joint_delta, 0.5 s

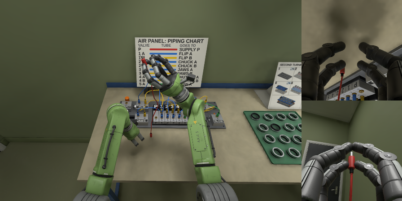R joints -4 -11 60 61 150 -72 17, 550 2 481, 21 69 70, 94 -34 6, 0, tips 18 -5 146, 18 7 146, -18 11 147, -18 -13 147. L joints -10 -12 51 76 56 -129 -79, 508 78 60, 17 -20 -97, 76 65 0, 21, tips 18 19 147, 18 -18 147, -18 -18 147, -18 18 147. Torso joints 776. Base. Head 0 46. Camera 114 0 745, 70 0 -72, 0 -100 0

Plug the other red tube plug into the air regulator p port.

Rt500504498i500495498m500492497r500509497 L456519465488455557499500t500500500i500501500m500500500r500500500 B500500500
